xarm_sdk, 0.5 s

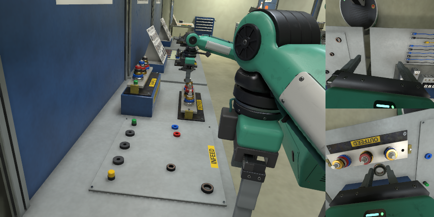R 524 -563 165, -1 0 -100, -16 99 0, 38. L 319 387 293, 0 -1 -100, 0 100 -1, 110. Camera 380 703 537, 19 -90 -40, -97 -24 7
right.set_servo_cartesian([524.2, -563.1, 164.6, 180.0, -0.3, -170.8])
right.set_gripper_position(290)
left.set_servo_cartesian([319.4, 387.0, 293.4, -179.6, 0.0, -179.9])
left.set_gripper_position(850)

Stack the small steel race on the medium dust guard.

right.set_servo_cartesian([514.0, -624.7, 145.8, 180.2, -0.3, -170.9])
right.set_gripper_position(218)
left.set_servo_cartesian([319.5, 387.1, 293.3, -179.6, 0.0, -180.0])
